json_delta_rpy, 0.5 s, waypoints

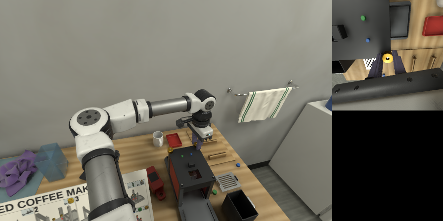R 664 -255 188, 0 0 -100, 98 18 0, 24. Base. Camera 256 -20 679, 80 -19 -57, -23 -97 0

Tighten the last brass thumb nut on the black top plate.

{"arm": {"position": {"x": -0.8, "y": -1.6, "z": -0.1}, "rotation": {"roll": 0.0, "pitch": 0.0, "yaw": -66.3}, "grip": 0.00}}
